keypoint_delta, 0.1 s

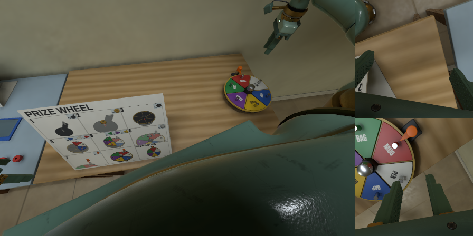R 417 363 529, 0 100 0, 26 0 97, 35. L -548 441 15, 0 100 0, -91 0 41, 110. Base. Camera 567, 0 90 43, 100 0 0

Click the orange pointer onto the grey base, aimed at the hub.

R519494495500500499500501499 L500500500 B500500500
